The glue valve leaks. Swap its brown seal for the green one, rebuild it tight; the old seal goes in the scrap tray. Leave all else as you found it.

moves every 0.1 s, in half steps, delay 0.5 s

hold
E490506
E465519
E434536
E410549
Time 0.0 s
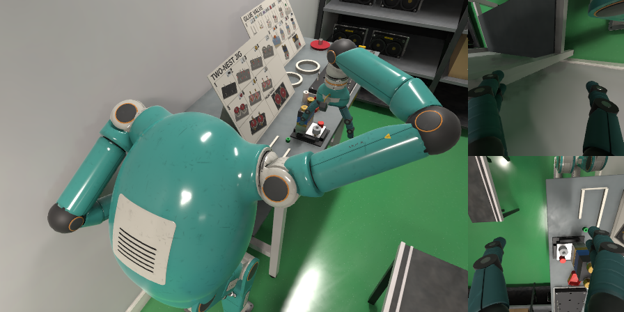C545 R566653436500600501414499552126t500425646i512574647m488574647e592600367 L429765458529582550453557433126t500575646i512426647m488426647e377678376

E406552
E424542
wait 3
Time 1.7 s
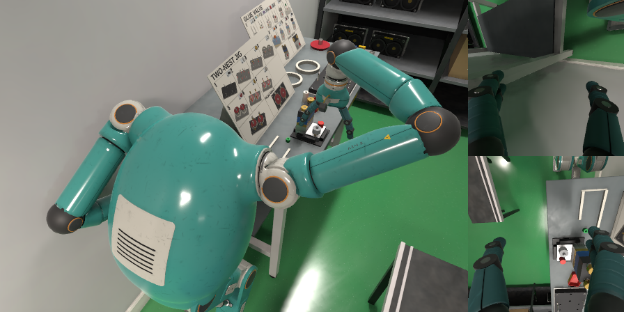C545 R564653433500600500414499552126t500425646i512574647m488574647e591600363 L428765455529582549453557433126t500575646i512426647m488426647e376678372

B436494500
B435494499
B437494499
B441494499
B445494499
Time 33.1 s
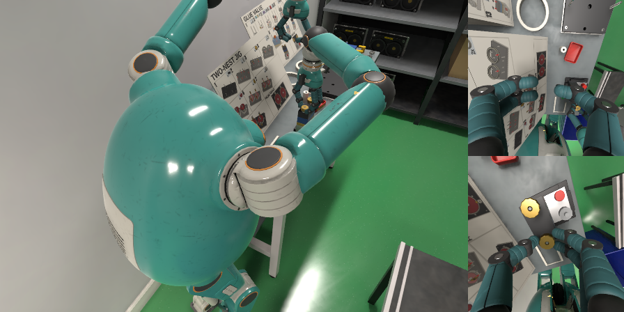C545 R554658470500600500572500430018t500482645i512516646m488518646e573599397 L549626526500600500586500449022t500520629i512481630m488481630e478574502

R506500496501386498500i500492497m500488496e502500496
R506500496503386499500t500515493i500492497m500489496
R508498497502386501500t500515494
R509500499500386500500i500493498m500490497
R509500499501388498500t500514495e503498499
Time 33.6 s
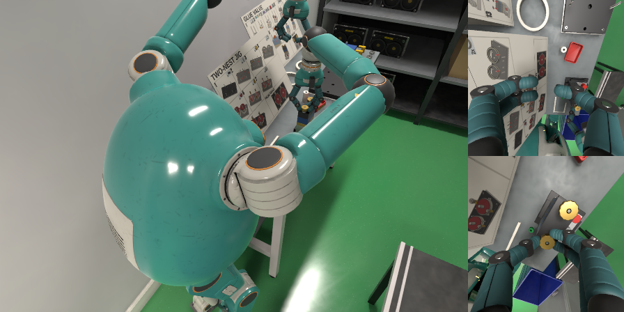C545 R553658470500600500599500517015t500483645i512514645m488517646e573600397 L548626526500600500586500449022t500520629i512481630m488481630e478574502

R511500500503386499500i500494498e503496497
R510500502503386499500t500513495m500491497e501500498
R510500502503386499500t500512495e501502498
R509500504503386499500i500494498m500491497e500502500
R509500504503386499500t500511496i500495498m500492497e499504502
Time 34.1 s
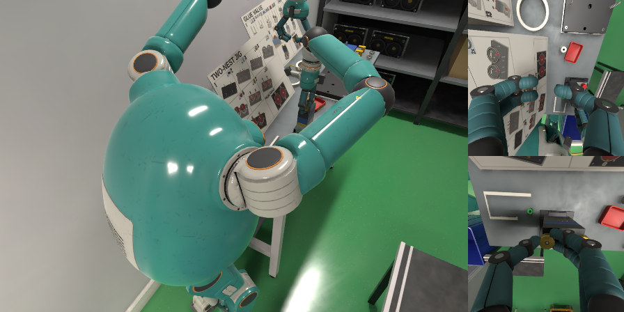C545 R553658469499600499521501598016t500483645i512514646m488517646e574601397 L548626525500600500586500449022t500520629i512481630m488481630e478574502

R507500505503386499500t500510496e499502502
R505502504503388499500i500494498m500491497e499502502
R505502504503388499500
R502500505503386499500t500510496i500492497m500490496
R502500505501386498500
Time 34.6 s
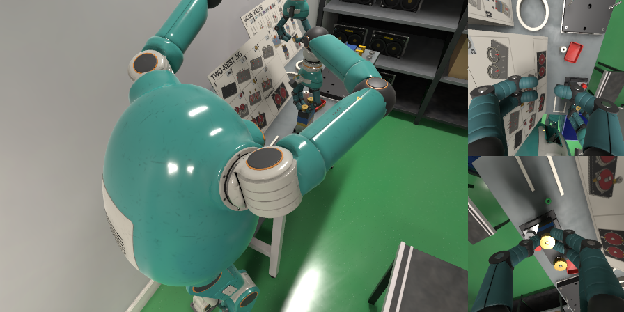C545 R554658469499600500424500565016t500484645i512515646m488518646e574602396 L548626525500600500586500449022t500520629i512481630m488481630e478574502

R501500507503386499500e496498505
R500500506503386499500t500511496m500488496
R500498504503386499500i500491497
R498500504503386499500t500512495m500487496
R498500504502394501500e500498500
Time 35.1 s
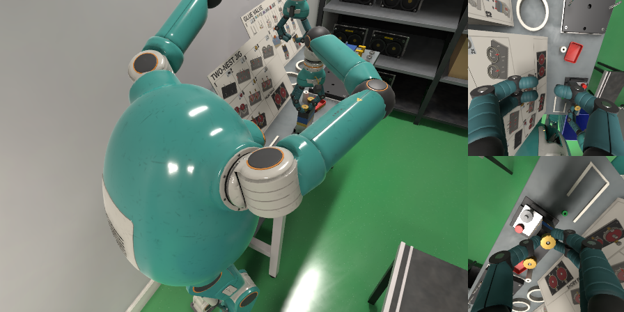C545 R554658470499600500407499464016t500484645i512515646m488519646e574603397 L548626525500600500586500449022t500520629i512481630m488481630e478574502

R499500502502432501500
hold
Rt500507498i500496499m500491498
R500500500500500500500m500491497
Rt500506498
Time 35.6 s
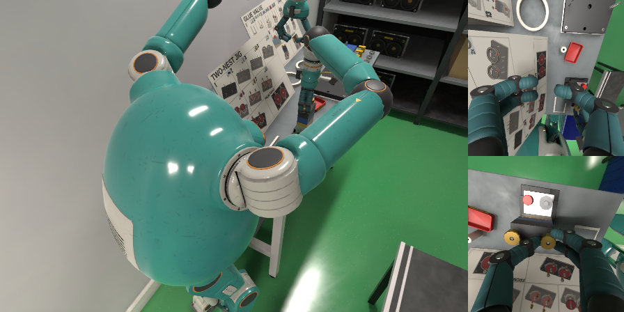C545 R554658470500600500487500401015t500484645i512515646m488519646e573603397 L549626526500600500586500449022t500520629i512481630m488481630e478574502

Ri500496499m500492497
Rt500505498i500498499m500494498
R500500500500498500500t500502500i500499500m500498500
R500500500500504500500t500499500i500501500m500501500
R502494501500544500500t500498500i500502500m500502500
R502488501498586499500t500497500i500503500m500503500
R500486500498604499500t500496500i500504500m500504500e498488499
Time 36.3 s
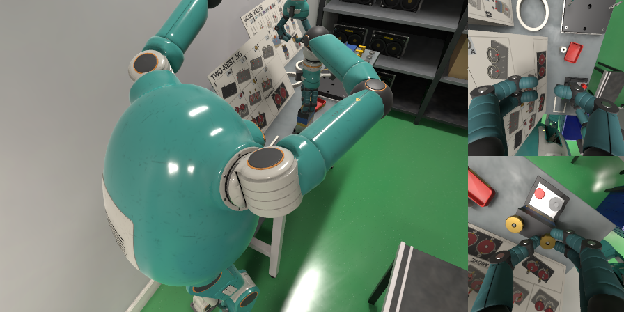C545 R554658470500600500507500400016t500483645i512515646m488519646e573603397 L549626525500600500586500449022t500520629i512481630m488481630e478574502

R500488500497608501500t500494500i500507500m500505500e498486499
R503492499499610502500i500507500m500503500
R503498499498610499500i500504500m500500499
R501500498498610499500m500498500
R499500497499608502500e501494498
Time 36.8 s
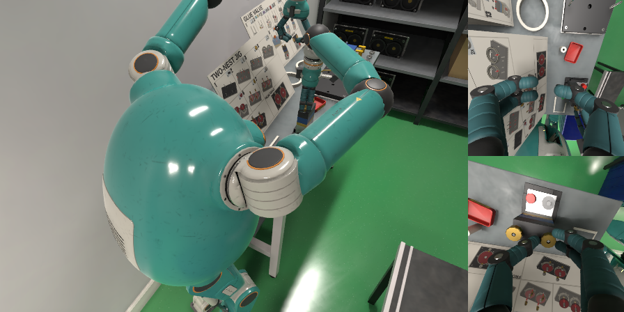C545 R554656470500600500466500406022t500481646i512518646m488522647e573603397 L549626525499600500586500449022t500520629i512481630m488481630e478574502

R499500497499608502500
R499500497498610499500
R499502497497610501500
R500500500499608502500e503494499
R500500500500608500500
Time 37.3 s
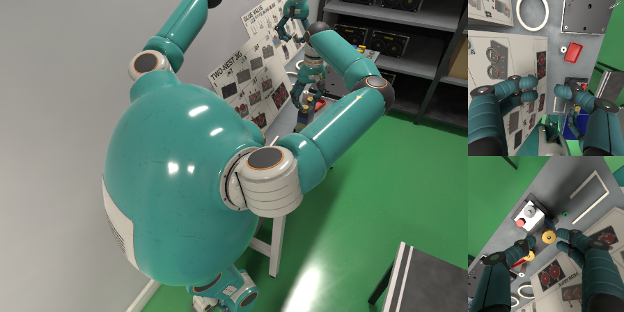C545 R555655470500600500402500481032t500475645i512524646m488524646e573601397 L549626526499600500586500449022t500520629i512481630m488481630e478574502

R498500499498608499500
R498498499497608501500
R498498499499610502500e500492500
R498500499499610502500
R498500499498608499500
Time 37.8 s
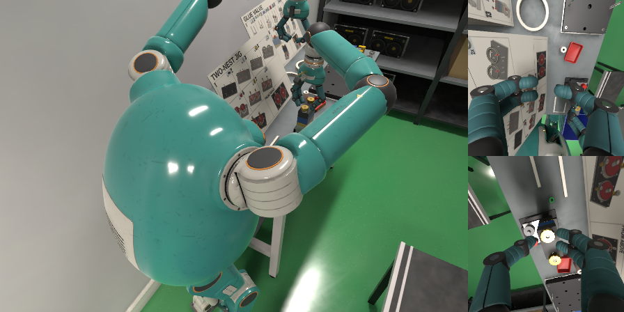C545 R555655470500600500433500575032t500475645i512524646m488524647e574600396 L549626526499600500586500449022t500520629i512481630m488481630e478574502

R497502501498608499500
R499500502499610502500e497492501
R499500502499610502500
R499498502498608499500
R497502501497608501500
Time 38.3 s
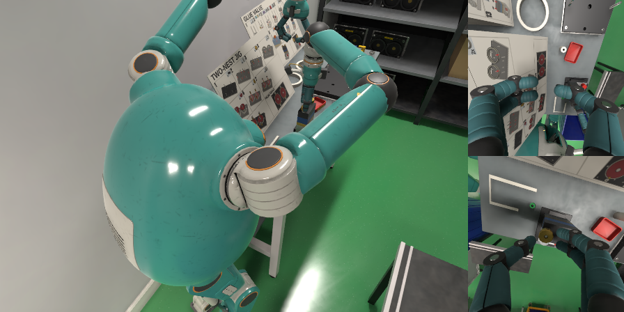C545 R554655470500600500530500595031t500475645i512524646m488524647e574599396 L549626526500600500586500449022t500520629i512481630m488481630e478574502

R499500502500610500500e500492500
R501506503500608500500
R501510503497608501500
R499514502497610501500e499498502
R500512500498602499500e500494500
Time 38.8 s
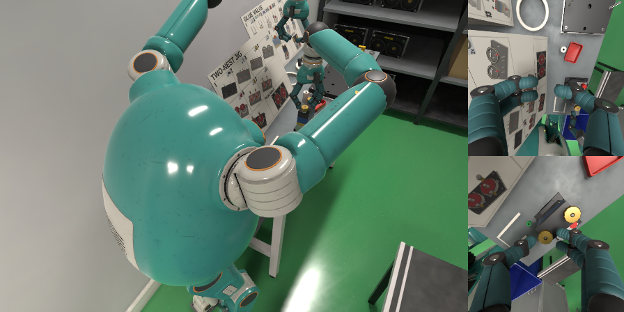C545 R554655470500600500597500524031t500475645i512524646m488524647e573597397 L549626525499600500586500449022t500520629i512481630m488481630e479574502

R502508501500562500500e501498498
R502502501500522500500
hold
R500500500500500500500
Rt500504500i500496500m500496500
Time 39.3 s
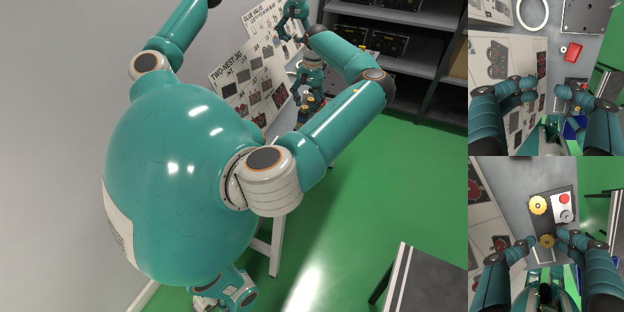C545 R554657470500600500570500429031t500475645i512524646m488524647e572597397 L549626526499600500586500449022t500520629i512481630m488481630e478574502

R500500500500498500500t500505500m500495500
R498500499500496500500t500505500i500496500m500495500
R498500499500496500500t500505500i500495500m500495500
R500500500500494500500
R500500500500486500500t500501500i500501500m500499500
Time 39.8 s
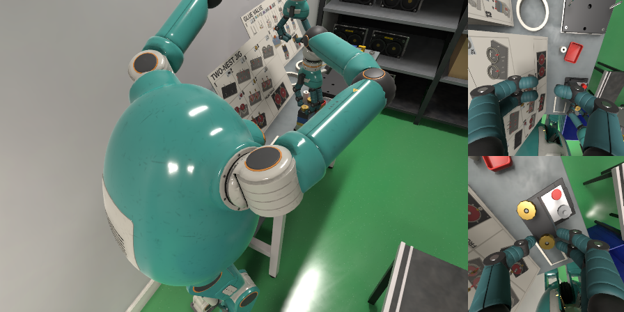C545 R554658470500600500556500417031t500475645i512524646m488523647e572596397 L549626526500600500586500449022t500520629i512481630m488481630e478574502

R500500500500470500500t500508496i500496498m500493497
R500500500502436501500t500515493i500491496m500488495
R500500500502404501500t500517493i500489496m500487495
R501500498503388499500m500486495e503502499
R502500496503386499500t500517492i500492497m500485494
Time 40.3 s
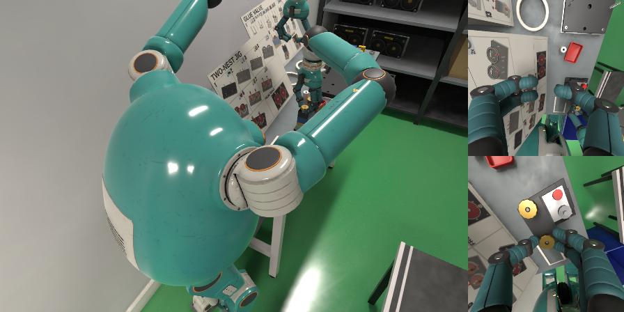C545 R554658470500600500560500420020t500481646i512518646m488519647e573596397 L549626525500600500586500449022t500520629i512481630m488481630e478574502

R503498497501386498500i500492497
R503498497501386498500
R505500498503386499500m500486495e503502497
R505498498502386501500
R507498499501386498500
